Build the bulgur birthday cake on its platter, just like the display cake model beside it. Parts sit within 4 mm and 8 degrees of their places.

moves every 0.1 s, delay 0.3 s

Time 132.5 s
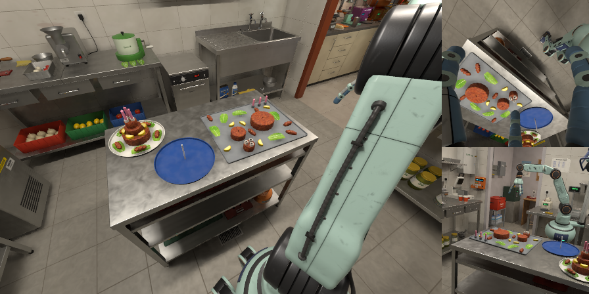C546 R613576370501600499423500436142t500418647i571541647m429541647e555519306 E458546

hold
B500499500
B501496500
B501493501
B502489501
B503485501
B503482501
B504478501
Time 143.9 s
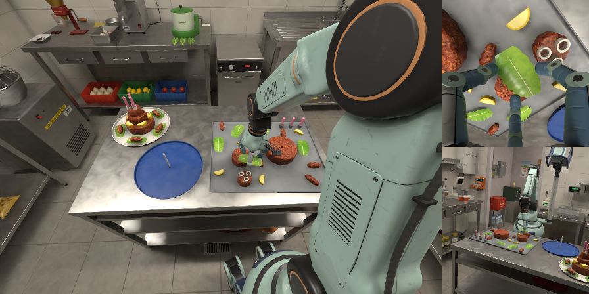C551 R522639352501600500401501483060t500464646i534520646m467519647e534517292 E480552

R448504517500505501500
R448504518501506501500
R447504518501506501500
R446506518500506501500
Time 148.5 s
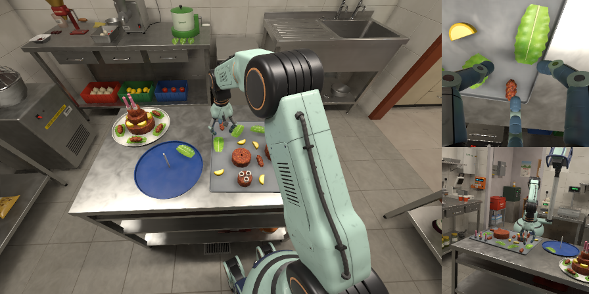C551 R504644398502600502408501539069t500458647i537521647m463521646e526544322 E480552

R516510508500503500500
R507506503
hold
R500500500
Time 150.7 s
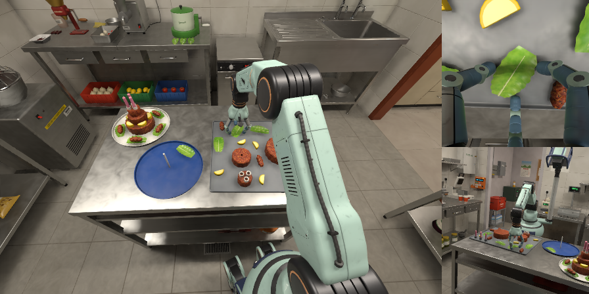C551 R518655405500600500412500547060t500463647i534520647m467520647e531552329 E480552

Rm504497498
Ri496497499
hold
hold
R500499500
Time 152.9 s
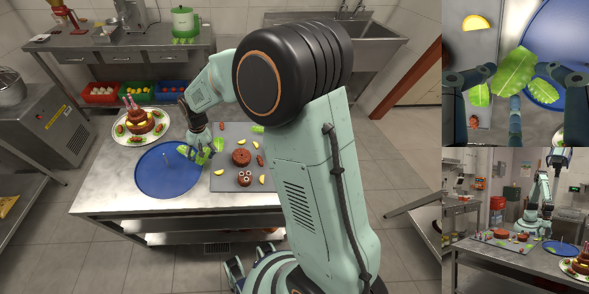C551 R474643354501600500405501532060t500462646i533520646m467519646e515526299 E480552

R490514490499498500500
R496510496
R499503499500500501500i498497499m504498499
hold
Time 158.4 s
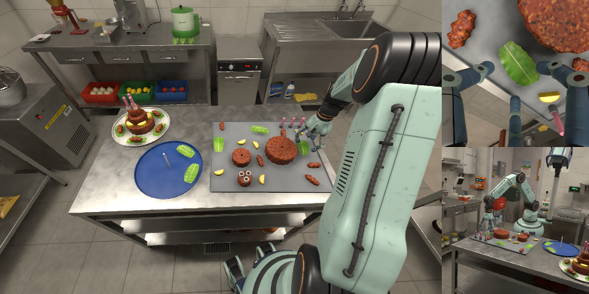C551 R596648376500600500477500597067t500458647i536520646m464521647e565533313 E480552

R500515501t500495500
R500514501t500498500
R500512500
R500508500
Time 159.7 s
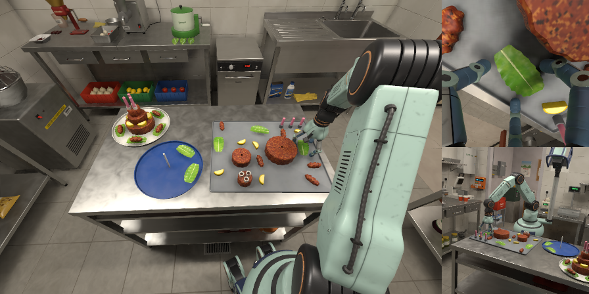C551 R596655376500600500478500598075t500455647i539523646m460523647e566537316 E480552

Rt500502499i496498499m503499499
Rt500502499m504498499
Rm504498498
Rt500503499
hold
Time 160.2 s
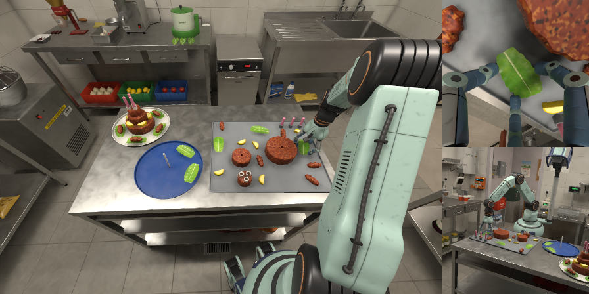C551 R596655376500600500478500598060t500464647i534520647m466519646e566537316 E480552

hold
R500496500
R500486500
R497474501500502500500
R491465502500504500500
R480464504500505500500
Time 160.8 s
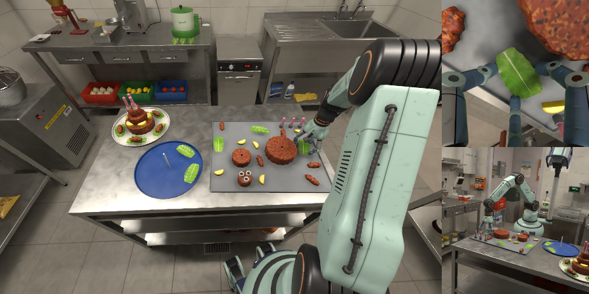C551 R596651376500600500479500598060t500464647i534520646m466519646e566535315 E480552

R465469505499506500500
R453479506499506500500
R447486506500506500500i495497499m504499499
R446491504500506500500
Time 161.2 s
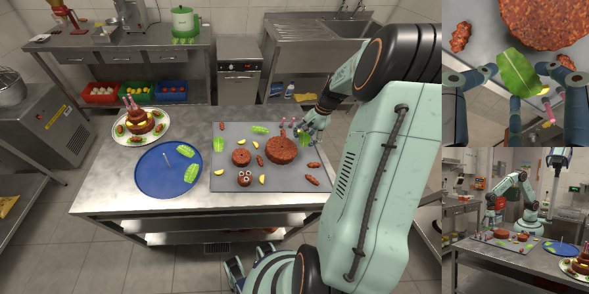C551 R587638378500600500485500599060t500464647i534520646m466519646e559529310 E480552

R446496503500506501500
R446499502500506501500
R446500501500506501500
R445500501500506501500
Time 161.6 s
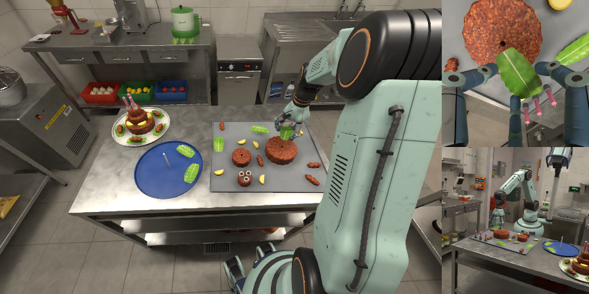C551 R564634380500600500495500600060t500464647i534519646m466519646e549526307 E480552

R445502502500506500500
R444503502500506500500
R444503501500506501500
R444503500500506501500
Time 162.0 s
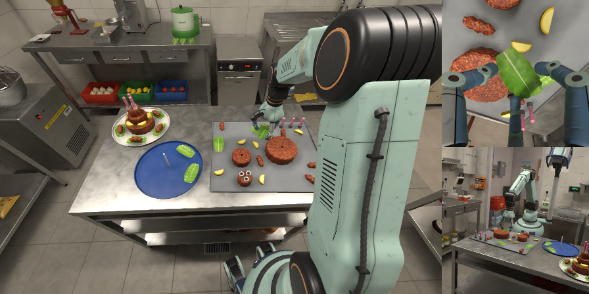C551 R540634381501600500504500600060t500464647i534519646m466519646e540525307 E480552

R446503498500506501500
R447504497500506501500
R446505496500506501500
R445506496500506501500
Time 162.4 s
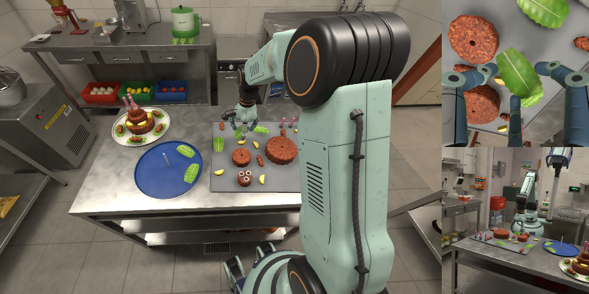C551 R516635381501600500513500599060t500464647i534519646m466519646e531528308 E480552

R446507496500506501500
R446506497500506501500m504500500
R445505497500506501500
R446505495500506500500
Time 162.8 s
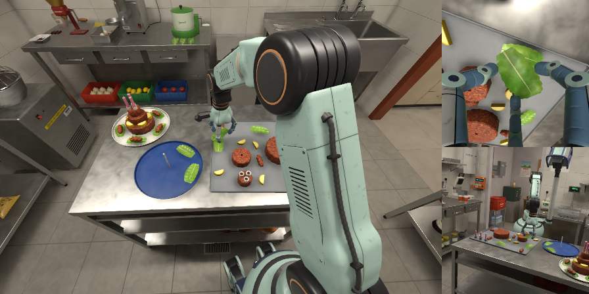C551 R489638380500600500524500597060t500464647i534519646m466519646e522532310 E480552

R448507494500506500500
R447508492500506501500
R447509491501506501500
R445509490501506501500
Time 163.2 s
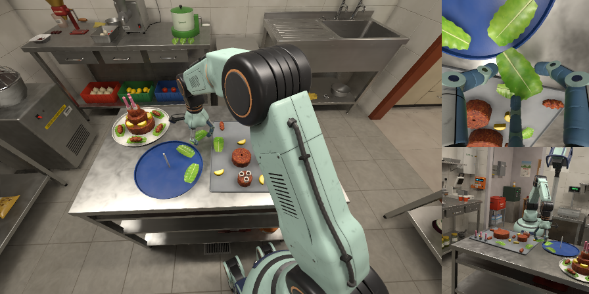C551 R469640378501600499532500595060t500464647i534519646m466520647e510540312 E480552

R444508490500506501500
R448509490500506501500
R456510491500505501500
R467510492500504501500
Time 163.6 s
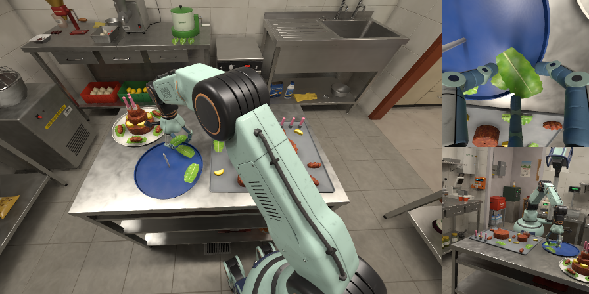C551 R445644374500600500540500592060t500464647i534519646m466520647e498550313 E480552

R478510493
R487508495500501500500
hold
R499501500
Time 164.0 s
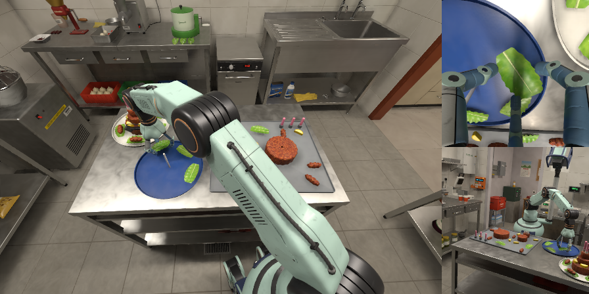C551 R430648371500600499546500589060t500464647i534519646m466520647e489560313 E480552

R500500500501500501500
R500500500
hold
R500502500501499501500
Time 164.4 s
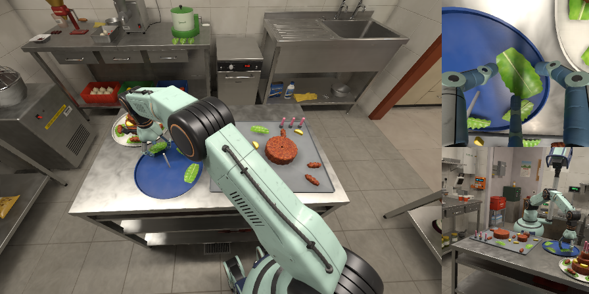C551 R428649370500600500546500589060t500464647i534519646m466520647e488561312 E480552

R500507498504496503500i495498499m504498499
R500509498505495504500
R500508499504496503500
R499508500503497502500
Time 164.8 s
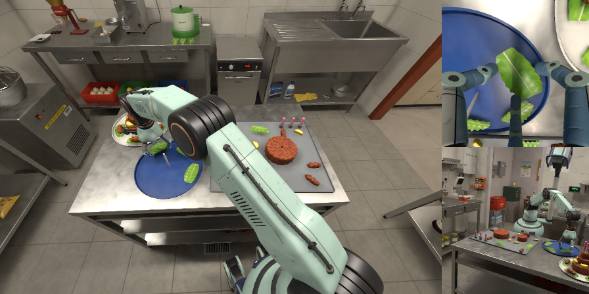C551 R428651370497600504543498590060t500464647i534519646m466520647e489558312 E480552

R499506500
R500503500500500500500
R500501500
hold
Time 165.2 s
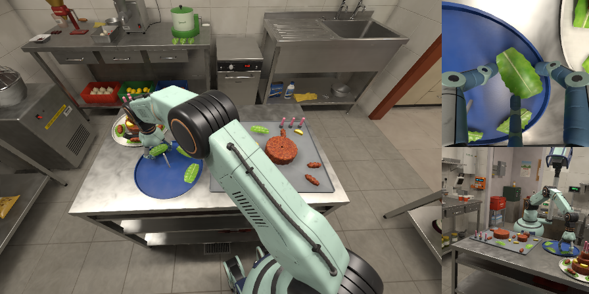C551 R428654370494600507540496592060t500464647i534520646m466520646e489556311 E480552

hold
Rt500501500i497499500m502499500
Rt500501500i499500500m501500500
Rt500498500i502501500m498501500
Rt500496500i504502500m496502500
Rt500496500
Rt500495500i501501500m499501500
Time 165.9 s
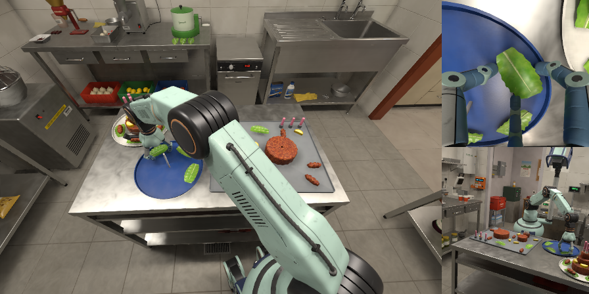C551 R428654370495600507540496592061t500464647i534520647m466520647e489557311 E480552

Rt500497500
hold
R502495501
R505486502
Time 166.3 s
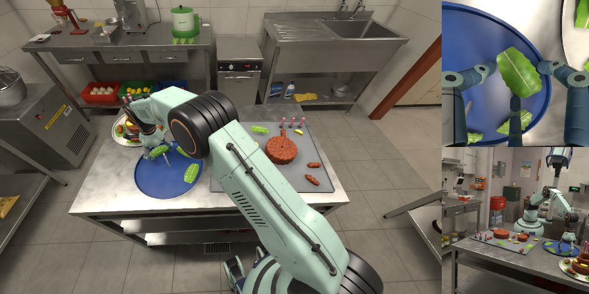C551 R428654370494600507540496592069t500458647i537522647m463522647e489557311 E480552

R515483505
R530487509499499499500
R542492513499498499500
R548495516499498499500
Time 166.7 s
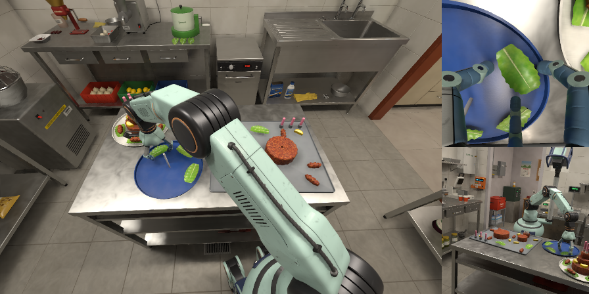C551 R431650371494600507540496592069t500458647i537522647m463522647e492553311 E480552

R550496516499498499500
R550497516499498499500
R550497516499498499500
R550498516
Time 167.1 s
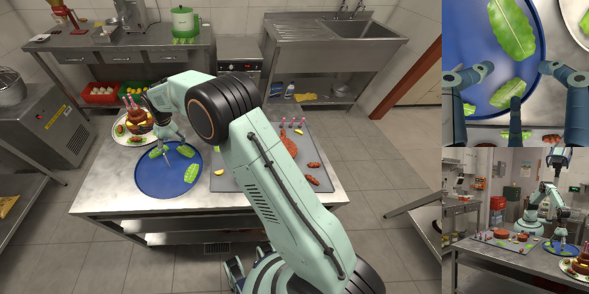C551 R451647377495600506537497593069t500458647i537522647m463522647e502545312 E480552

R549499516499498498500
R549498517
R549498518499498499500
R550498518499498499500
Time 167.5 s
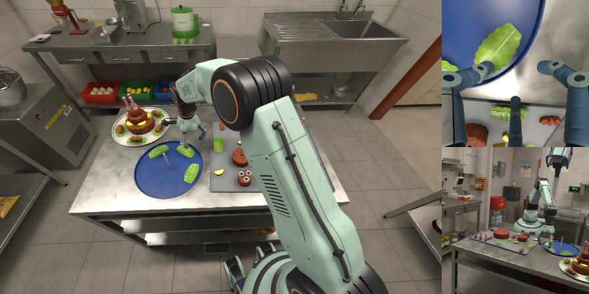C551 R472646384496600504534497594069t500458647i537522647m463522647e512541315 E480552

R551499517
R550499516500498498500
R549499516
R550500516499498499500
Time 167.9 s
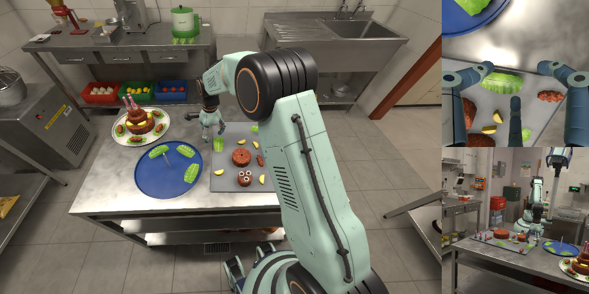C551 R494645391497600503532498595069t500458647i537522647m463522647e522540318 E480552

R550501516499498499500
R550501516499498499500
R550500516
R550500514499498499500
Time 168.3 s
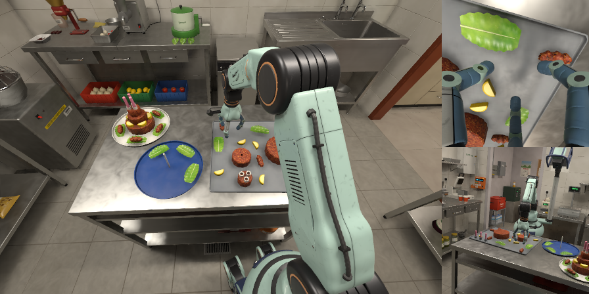C551 R516645397498600502529499596069t500458647i537522647m463522647e531541321 E480552

R547501513
R541503512500499498500
R531506509500499498500
R522508507500499499500
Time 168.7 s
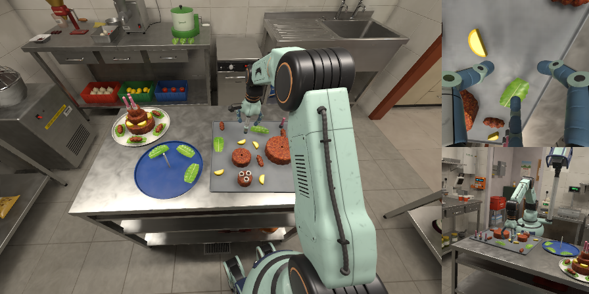C551 R536645403499600500526500596069t500458647i537522647m463522647e540544325 E480552

R513508504
hold
hold
hold
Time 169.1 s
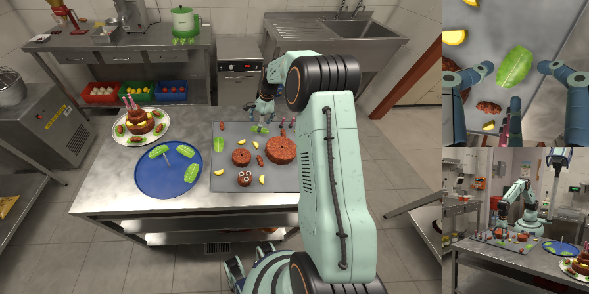C551 R548648406500600500525500597069t500458647i537522647m463522647e545548328 E480552

R500500500
R500501500t500497500i502501500m498501500
R499506500
R498512499
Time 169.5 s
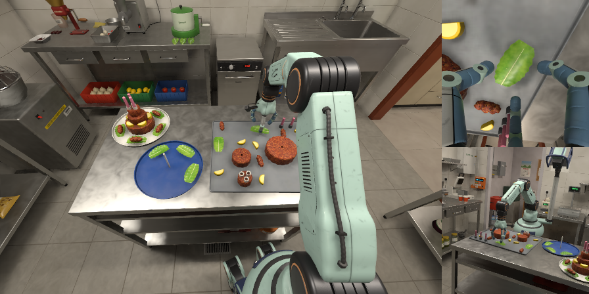C551 R549649406500600500525500597069t500458647i537522647m463522647e545548328 E480552

R499514499
R500512500
R500508500
R500505500
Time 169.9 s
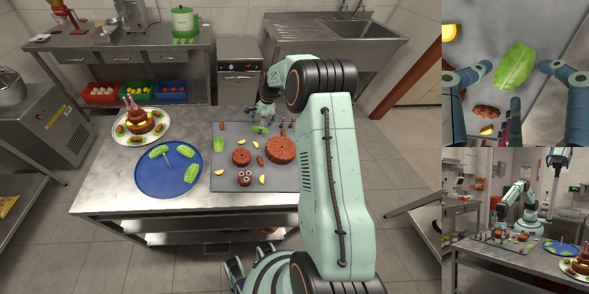C551 R548653406500600500525500597073t500455647i538523647m462522647e545549329 E480552

hold
R500501500
hold
hold
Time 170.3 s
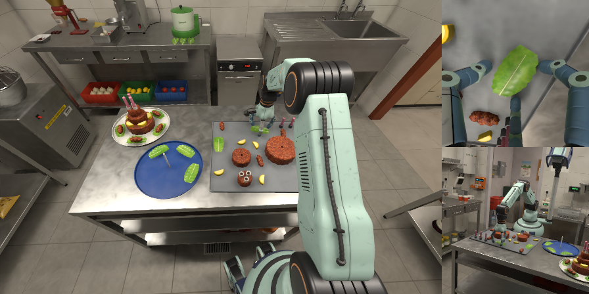C551 R548655406500600500525500597073t500455647i539523647m462522647e545551330 E480552

Rt500512500i490494500m510494500
hold
Rt500512500i490494500m510494500
Rt500502499i499499499m501499499
Rt500504498i496497498m504497498
hold
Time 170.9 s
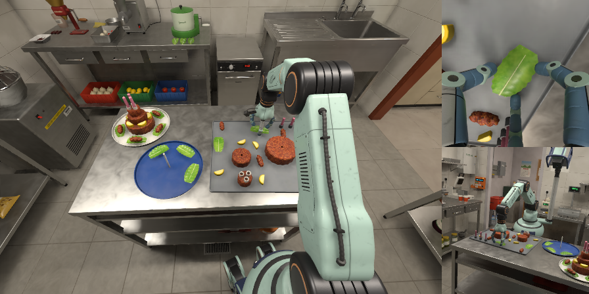C551 R548655406500600500525500597060t500463648i534520647m467520647e545550330 E480552

hold
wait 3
R499495500
R498486499
R491481493
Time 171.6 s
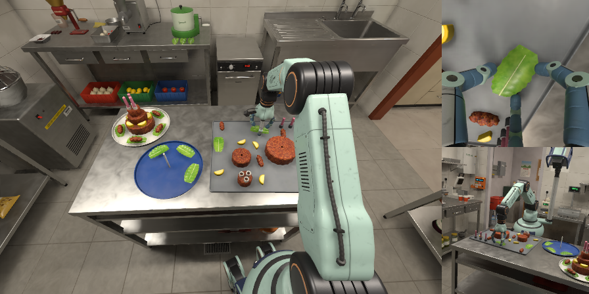C551 R548655406500600500525500597060t500462646i533520646m467519646e545551330 E480552

R479480484500499500500
R468483476500497500500
R461487471499497500500
R459490468499497500500
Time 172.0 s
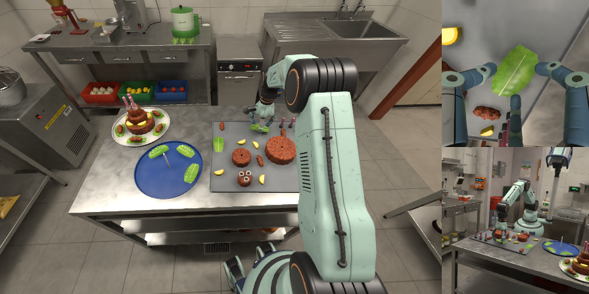C551 R545649404500600500525500597060t500462646i533520646m467519646e542545326 E480552

R460492468499497500500
R460493469500497500500
R458493469500497501500
R457494468499497501500
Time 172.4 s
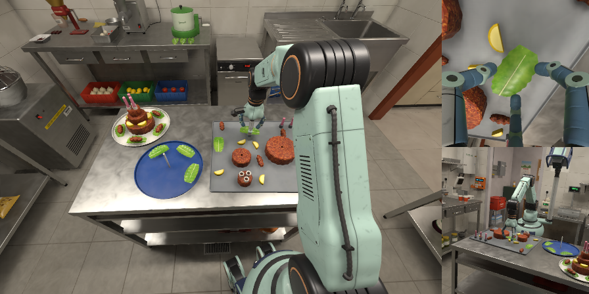C551 R526644390500600500520500598060t500462646i533520646m467519646e535535316 E480552

R457494467499497500500
R457494467499496500500
R458494468499496500500
R459495468500497501500
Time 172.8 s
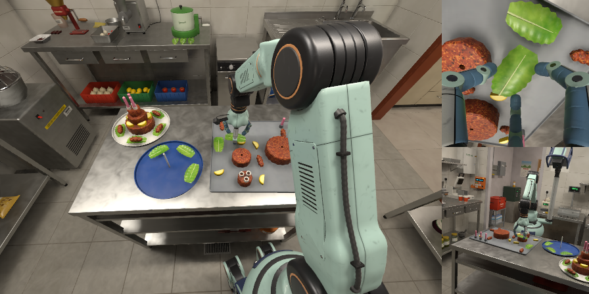C551 R510641378500600500516500599060t500462646i533520646m467519646e528528308 E480552

R457496468500497501500
R457497468499497500500
R458497467499497500500
R459497466499497501500
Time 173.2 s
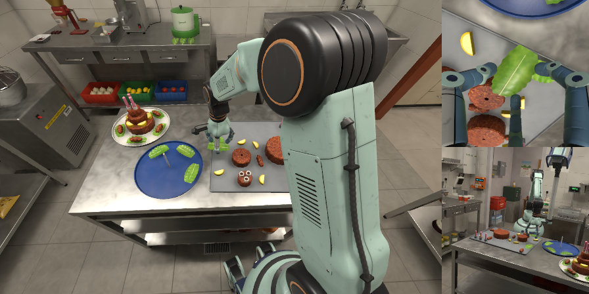C551 R491639364500600501511499599060t500462646i533520646m467519646e522524300 E480552

R459498467499497501500
R458499467500497501500
R459501468500497501500
R460503468499497500500i497496499m503496499
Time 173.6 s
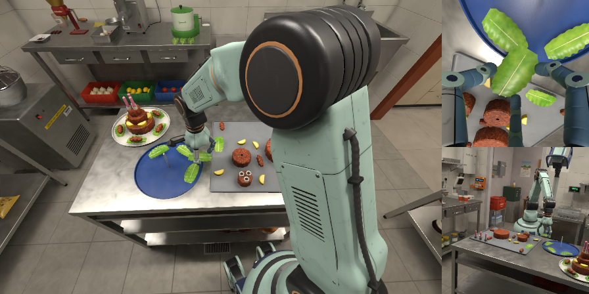C551 R473638350500600500506500600060t500462646i533520646m467519646e516523295 E480552

R460506469499497500500
R465511473500497501500
R472518479500497501500
R481521486
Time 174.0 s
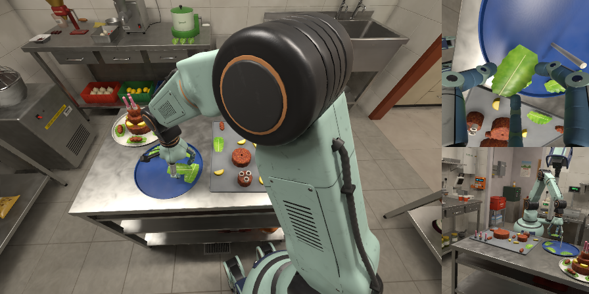C551 R452639334501600500501500600060t500462646i534519646m467519646e507525291 E480552

R490520493499499501500
R497515498
R500507500500499500500
hold
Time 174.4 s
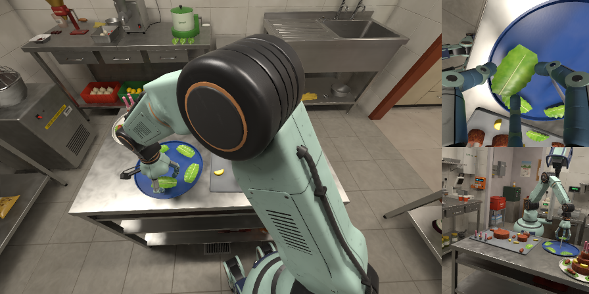C551 R443647328500600500498500600060t500462646i534519646m467519646e500529292 E480552

hold
R500505501496500501500
R500510503492500500500
R500510503492499500500
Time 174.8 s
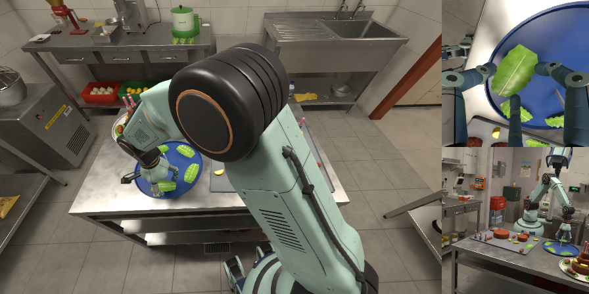C551 R443649328500600500497500600060t500462646i534519646m467519646e499530292 E480552

R500509501495499500500
R501506500498500500500
R501504500
R500502500
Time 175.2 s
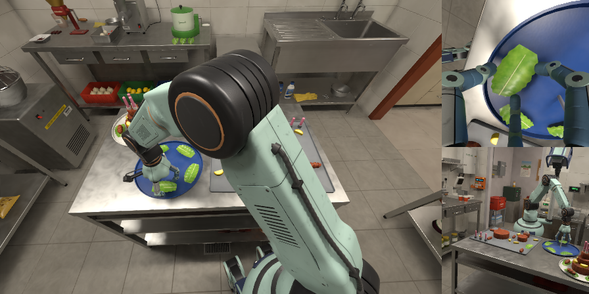C551 R443652328500600491497509600060t500462646i534519646m467519646e498534296 E480552

hold
hold
hold
Rt500502500i498498500m502499500
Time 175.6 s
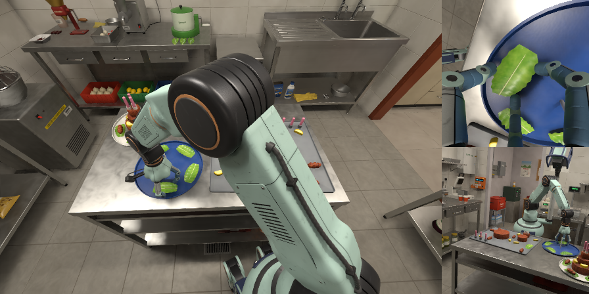C551 R443654328500599490497510599061t500462647i534519646m467519646e497535297 E480552

Rt500501500i499500500m501500500
Rt500498500i502501500m498501500
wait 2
Rt500499500
R500498499
R500495499m499501500
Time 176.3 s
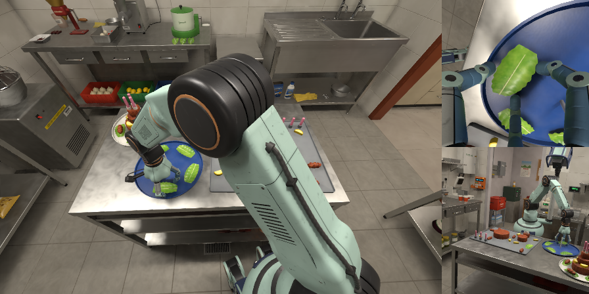C551 R443654328500599490497510599064t500460647i535520646m465520646e497535297 E480552

R501490499
R501483500
R501483500
R500491500
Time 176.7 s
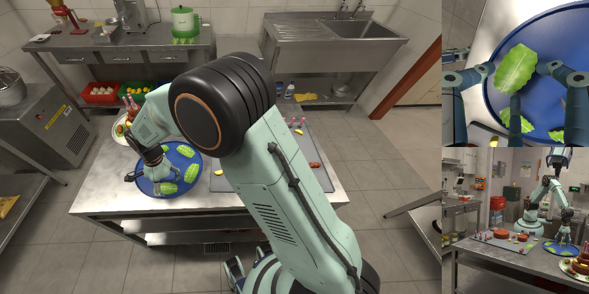C551 R443651328500599490497510599065t500460647i535520646m465520646e498534296 E480552

hold
hold
hold
R502490502t500505500i496498500m504498500
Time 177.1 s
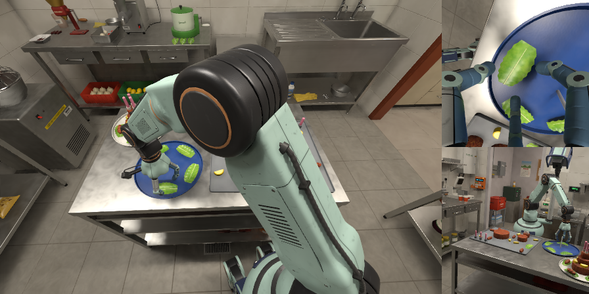C551 R443647328500599490497510599066t500460647i535520646m465520646e500532295 E480552

R506481505
R515479515501500500500t500505500
R524483526t500505500i496498500m504498500
R531489534502500500500t500505500i496498500m504498500
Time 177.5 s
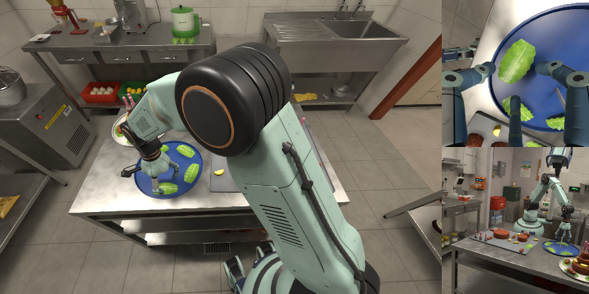C551 R445642330500600490497510599059t500464647i533519646m467519646e502530294 E480552

R534495537t500505500i496498500m504498500
R534499537502500499500t500505500i496498500m504498500
R533502537502500499500t500505500i496498500m504498500
R533504537503500500500t500505500i496498500m503498500
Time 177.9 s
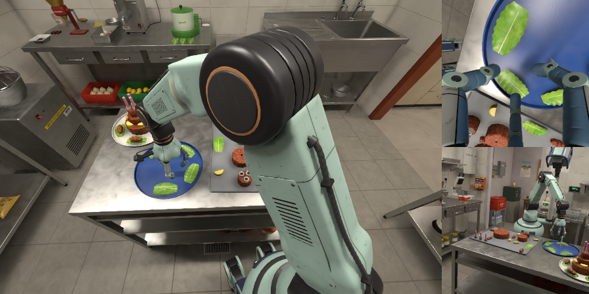C551 R457638342499600492497508600050t500469647i529517646m471517646e509527296 E480552

R534505537503500500500t500505500i496498500m503498500
R533506537t500505500i496498500m503498500
R532507537502500499500t500505500i497498500m503498500
R533507537503500499500t500505500i497498500m503498500
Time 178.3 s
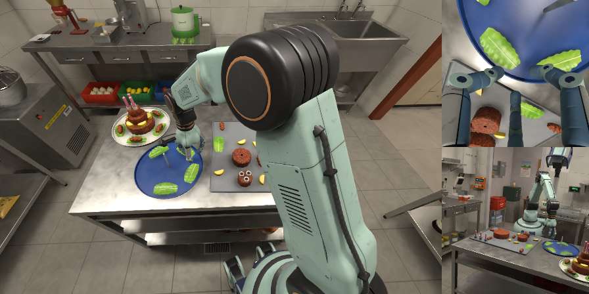C551 R474640360499600495497505600038t500476647i524514646m475515646e514529302 E480552

R533508535503500500500t500505500i497498500m503498500
R529508530502500500500t500505500i497498500m503498500
R524509525502500500500t500505500i496498500m503498500
R518510518t500505500i496498500m499501500
